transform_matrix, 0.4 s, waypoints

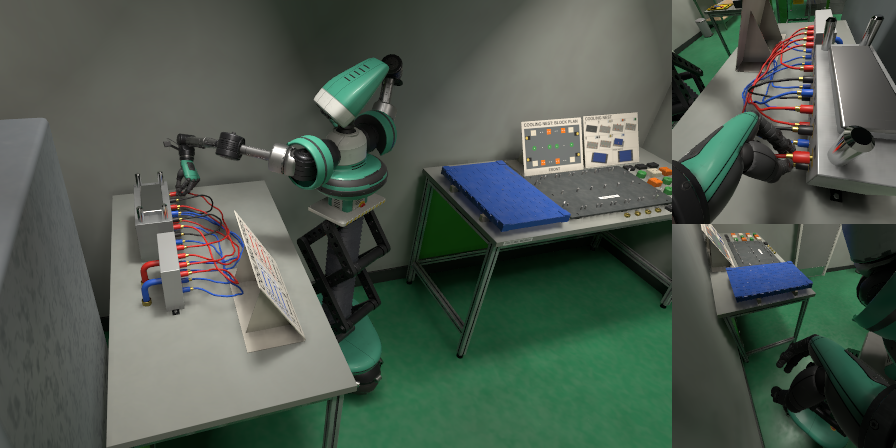R 248 -294 1140, 26 -42 -87, -94 -30 -14, 29, tips 15 25 124, 24 69 125, 6 68 125, -10 40 66, -21 39 59. L 532 422 983, 15 46 -87, 99 -5 14, 4, tips 12 -33 124, 25 -51 126, 7 -52 127, -10 -42 58, -22 -41 53. Base. Camera -1077 1412 2093, 51 -65 -56, -75 -65 8
right matrix: 0.204 -0.944 0.259 0.248 -0.859 -0.300 -0.416 -0.294 0.470 -0.138 -0.872 1.140; gripper: 0.029; thumb: 0.015 0.025 0.124; index: 0.024 0.069 0.125; middle: 0.006 0.068 0.125; ring: -0.010 0.040 0.066; little: -0.021 0.039 0.059
left matrix: -0.021 0.989 0.146 0.532 0.885 -0.049 0.462 0.422 0.464 0.139 -0.875 0.983; gripper: 0.004; thumb: 0.012 -0.033 0.124; index: 0.025 -0.051 0.126; middle: 0.007 -0.052 0.127; ring: -0.010 -0.042 0.058; little: -0.022 -0.041 0.053
base: 0.000 0.000 0.000

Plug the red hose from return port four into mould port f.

right matrix: 0.209 -0.945 0.253 0.251 -0.858 -0.301 -0.417 -0.291 0.470 -0.130 -0.873 1.141; thumb: 0.015 0.024 0.124; middle: 0.007 0.070 0.125; ring: -0.010 0.041 0.066
left matrix: -0.027 0.988 0.150 0.535 0.882 -0.047 0.468 0.433 0.470 0.145 -0.871 0.980; gripper: 0.000; thumb: 0.016 -0.042 0.122; index: 0.023 -0.045 0.124; middle: 0.006 -0.045 0.123; ring: -0.010 -0.043 0.058
